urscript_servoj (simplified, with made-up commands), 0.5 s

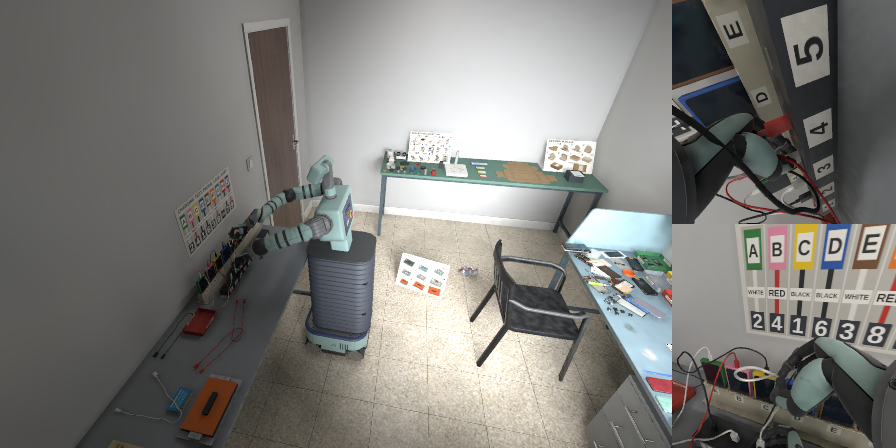R joints 92 5 -69 68 45 -58 130, 558 261 1025, 13 71 -69, 99 -4 14, 0, tips 15 32 90, 17 44 92, 5 37 55. L joints 76 43 -98 89 58 -120 101, 562 295 830, 4 87 -49, -100 3 -4, 2, tips 10 -32 104, 18 -45 105, 6 -47 105. Torso joints 236. Base. Camera -368 1616 2147, 19 -81 -55, -97 -22 -1
right: servoj([1.6130, 0.0958, -1.2065, 1.1884, 0.7877, -1.0169, 2.2616])
right: rq_move(255)
right: set_thumb([0.015, 0.032, 0.090])
right: set_index([0.017, 0.044, 0.092])
right: set_middle([0.005, 0.037, 0.055])
left: servoj([1.3186, 0.7465, -1.7074, 1.5506, 1.0195, -2.0891, 1.7559])
left: rq_move(250)
left: set_thumb([0.010, -0.032, 0.104])
left: set_index([0.018, -0.045, 0.105])
left: set_middle([0.006, -0.047, 0.105])
set_torso([0.236])
set_base([0.000, 0.000, 0.0000])

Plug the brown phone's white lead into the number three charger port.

right: servoj([1.6141, 0.0973, -1.2055, 1.1908, 0.7888, -1.0186, 2.2622])
right: rq_move(253)
right: set_thumb([0.016, 0.036, 0.089])
right: set_index([0.017, 0.040, 0.090])
right: set_middle([0.005, 0.037, 0.054])
left: servoj([1.3221, 0.7458, -1.7002, 1.5557, 1.0307, -2.0951, 1.7524])
left: rq_move(235)
left: set_thumb([0.013, -0.026, 0.104])
left: set_index([0.018, -0.054, 0.105])
left: set_middle([0.005, -0.055, 0.105])
set_base([0.000, 0.000, -0.0001])
